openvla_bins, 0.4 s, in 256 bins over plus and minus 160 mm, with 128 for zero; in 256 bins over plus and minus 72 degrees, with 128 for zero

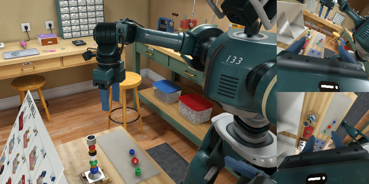R -84 30 782, 0 90 45, 38 -41 83, 55. L 146 174 517, -53 -22 82, 82 -39 42, 110. Base. Camera 630, 0 -90 -44

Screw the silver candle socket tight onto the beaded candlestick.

done
